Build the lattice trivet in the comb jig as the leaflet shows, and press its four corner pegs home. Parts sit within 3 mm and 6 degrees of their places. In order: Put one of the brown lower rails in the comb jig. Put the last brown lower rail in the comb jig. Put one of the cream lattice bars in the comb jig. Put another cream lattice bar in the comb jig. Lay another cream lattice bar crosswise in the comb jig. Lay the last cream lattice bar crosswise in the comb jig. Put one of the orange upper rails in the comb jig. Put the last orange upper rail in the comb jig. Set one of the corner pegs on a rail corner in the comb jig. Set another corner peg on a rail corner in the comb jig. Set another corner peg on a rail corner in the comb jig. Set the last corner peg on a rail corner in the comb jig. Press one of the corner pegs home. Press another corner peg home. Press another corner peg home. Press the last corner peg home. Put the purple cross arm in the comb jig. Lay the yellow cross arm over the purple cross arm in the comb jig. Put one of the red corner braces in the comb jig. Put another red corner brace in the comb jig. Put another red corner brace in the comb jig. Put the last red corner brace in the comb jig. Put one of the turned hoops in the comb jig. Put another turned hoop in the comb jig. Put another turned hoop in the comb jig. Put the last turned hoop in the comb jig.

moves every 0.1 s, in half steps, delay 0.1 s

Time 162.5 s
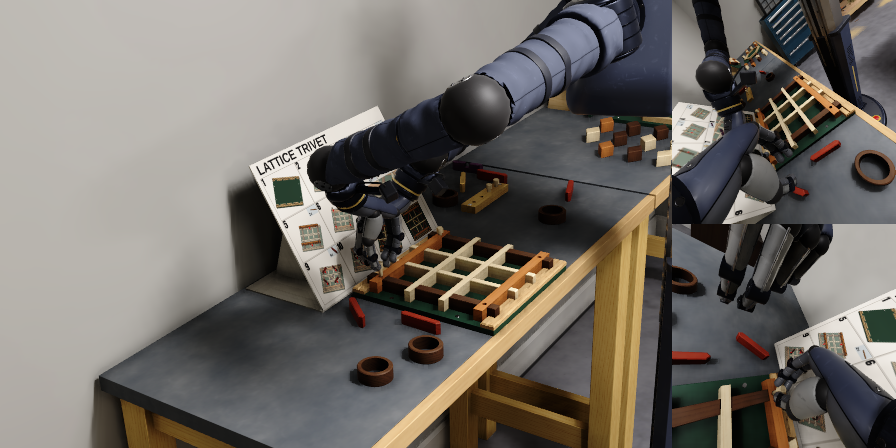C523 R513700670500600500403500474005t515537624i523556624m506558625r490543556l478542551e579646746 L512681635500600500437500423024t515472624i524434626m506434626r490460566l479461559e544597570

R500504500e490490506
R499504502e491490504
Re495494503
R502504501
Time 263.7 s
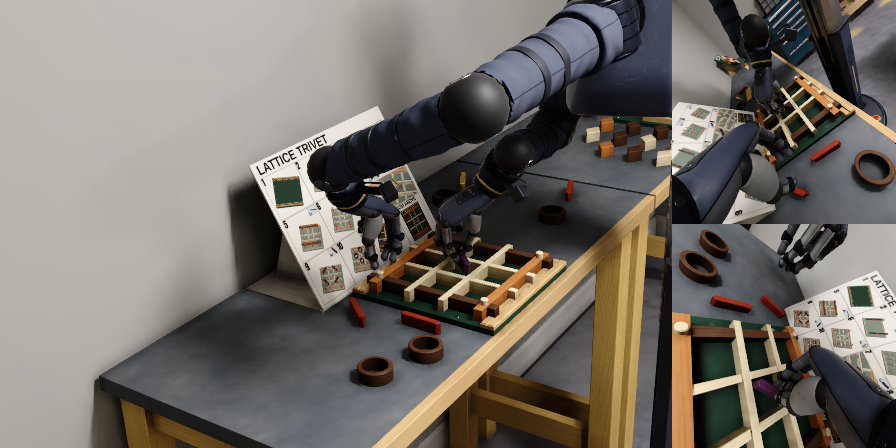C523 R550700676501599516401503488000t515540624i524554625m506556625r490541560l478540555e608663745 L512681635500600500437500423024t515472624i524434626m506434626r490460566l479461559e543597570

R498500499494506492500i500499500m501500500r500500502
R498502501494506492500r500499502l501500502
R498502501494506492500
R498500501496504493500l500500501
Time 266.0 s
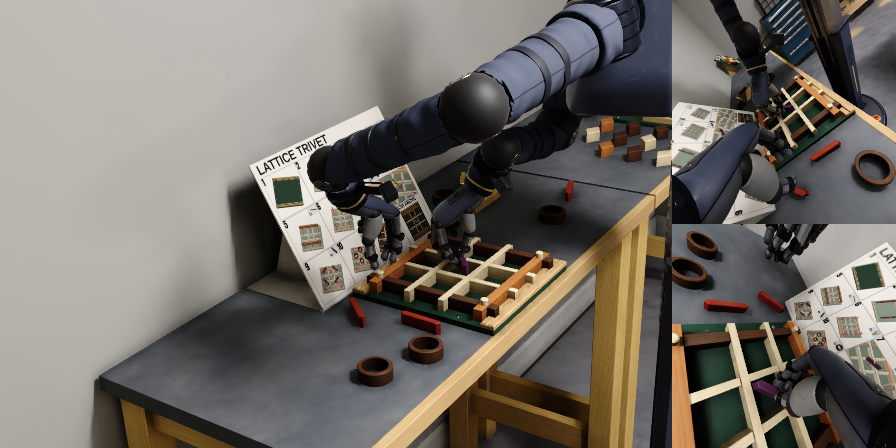C523 R550702677510599505401510495001t515539624i524554626m507556625r490541565l479539558e610664745 L512681635500600500437500423024t515472624i524434626m506434626r490460566l479461559e543597570

hold
R500504500
hold
hold
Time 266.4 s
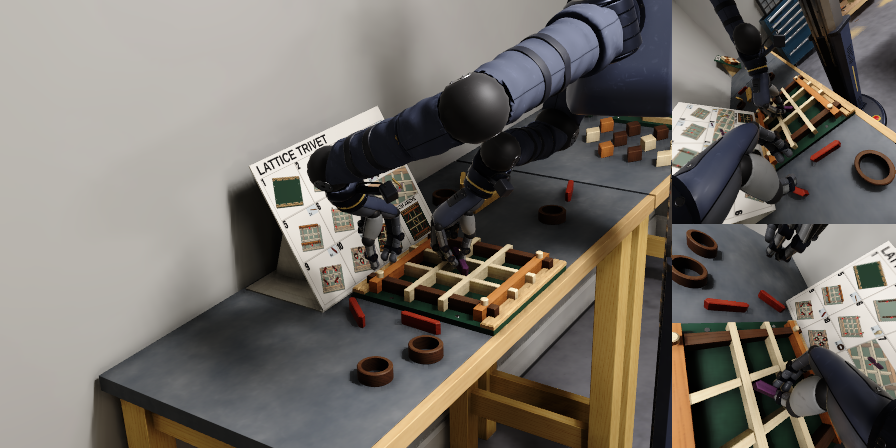C523 R549703677510599505401510495001t515539624i524554626m507556625r490541565l479539558e610664745 L512681635500600500437500423024t515472624i524434626m506434626r490460566l479461559e543597570

R499498502496502499500
R499494502493502496500
R499492502489502495500
R499492502489502495500
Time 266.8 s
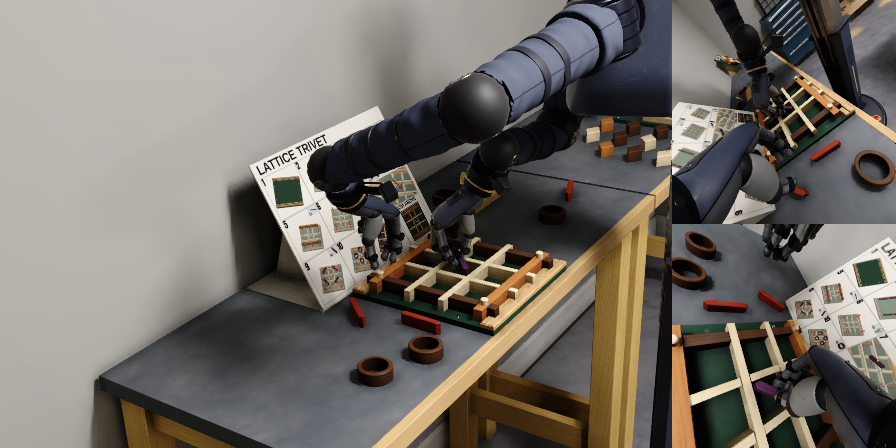C523 R549702677512599503401512495001t515539624i524554626m507556625r490541565l479539558e610664745 L512681635500600500437500423024t515472624i524434626m506434626r490460566l479461559e543597570

R499494502491502495500e497496510
R500494500493500496500
R501496498497500497500
hold
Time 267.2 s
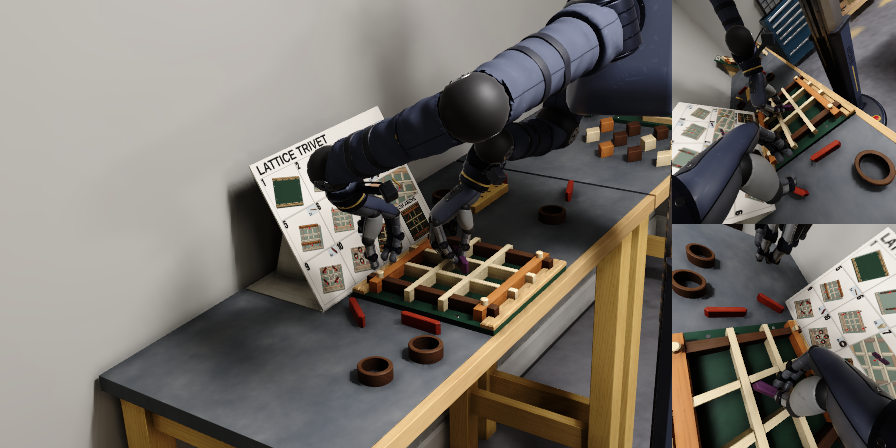C523 R550701676515599495401515495001t515539624i524554626m507556625r490541565l479539558e610663747 L512681635500600500437500423024t515472624i524434626m506434626r490460566l479461559e543597570

hold
hold
R500500500
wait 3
R500500500500502500500
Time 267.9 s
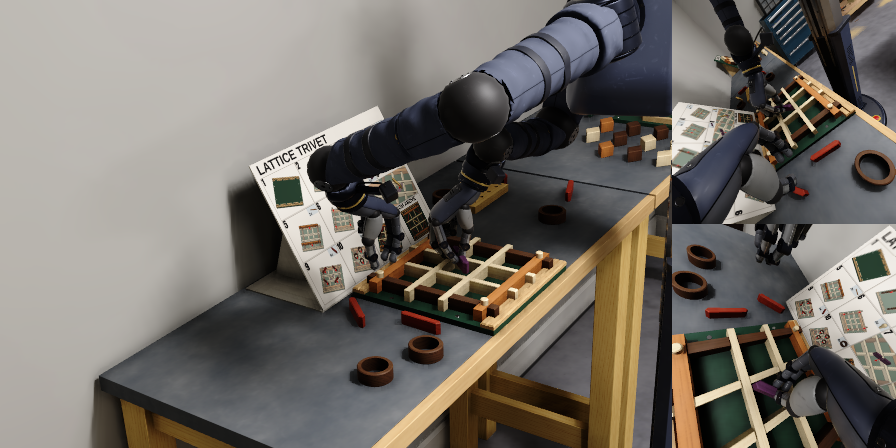C523 R550701676516599495401516495001t515539624i524554626m507556625r490541565l479539558e610663747 L512681635500600500437500423024t515472624i524434626m506434626r490460566l479461559e543597570

R501500498502504499500
hold
R500502500
R499506502
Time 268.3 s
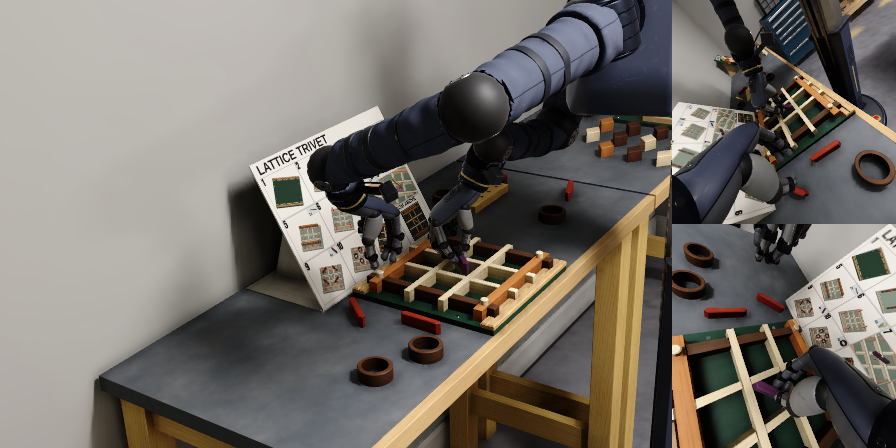C523 R550701676516599496401516497001t515539624i524554626m507556625r490541565l479539558e610663746 L512681635500600500437500423024t515472624i524434626m506434626r490460566l479461559e543597570

R499506502
R500504500
R500504500
hold
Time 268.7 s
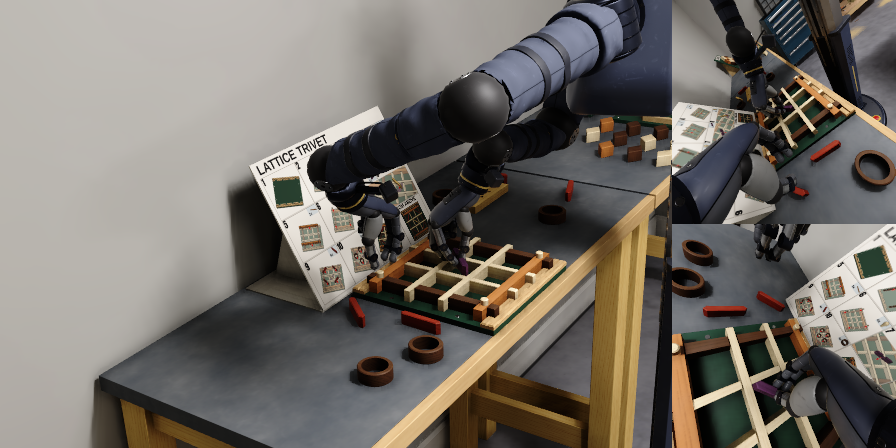C523 R549702676516599496401516497001t515539624i524554626m507556625r490541565l479539558e610664746 L512681635500600500437500423024t515472624i524434626m506434626r490460566l479461559e543597570

R502502501
R502504501
hold
hold
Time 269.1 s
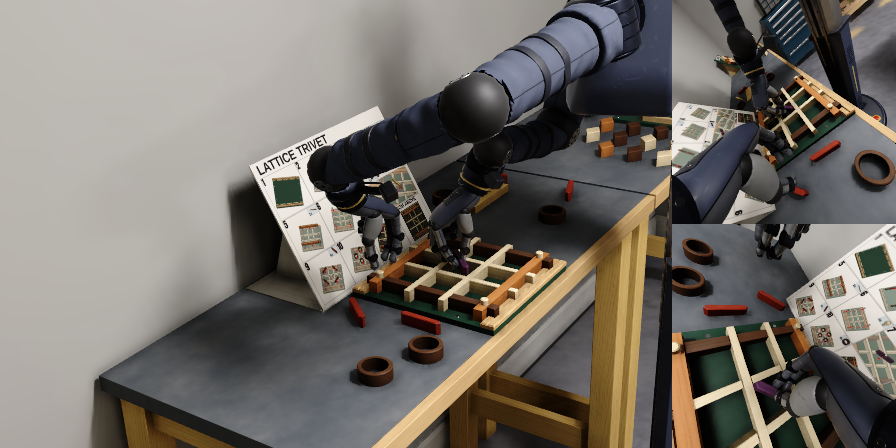C523 R550703676516599496401516497001t515539624i524554626m507556625r490541565l479539558e611664746 L512681635500600500437500423024t515472624i524434626m506434626r490460566l479461559e543597570

hold
R500502500498500499500
hold
R499504502
R499506502
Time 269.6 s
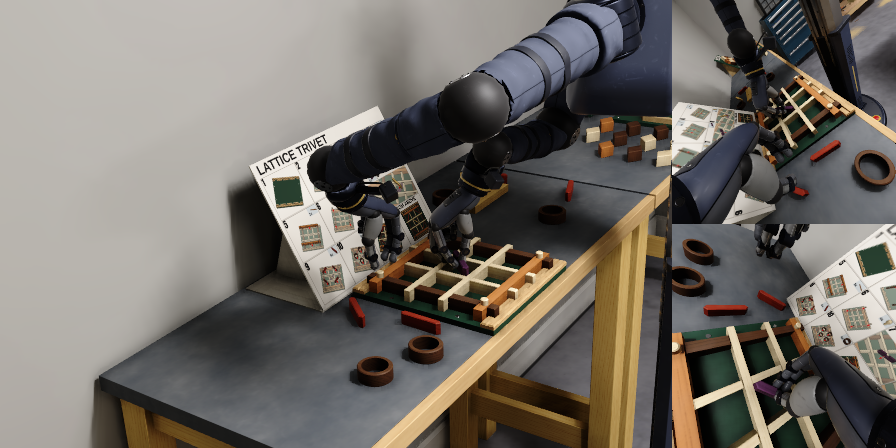C523 R549703676517598495401516497001t515539624i524554626m507556625r490541565l479539558e611664746 L512681635500600500437500423024t515472624i524434626m506434626r490460566l479461559e543597570

R500506500498500499500
R502506501
R502506501
R500506500
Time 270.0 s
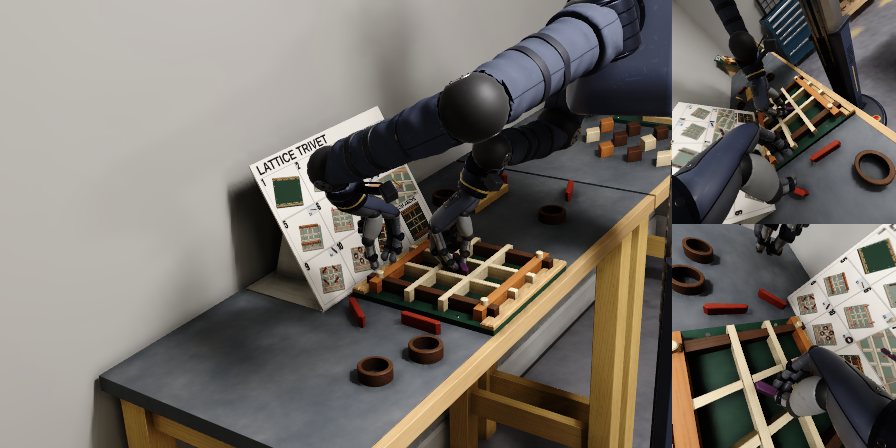C523 R550705676517598494401517497001t515539624i524554626m507556625r490541565l479539558e611664746 L512681635500600500437500423024t515472624i524434626m506434626r490460566l479461559e543597570

R500506500
R500506500
R502510501m500501500
R502512501500500500500t500501500
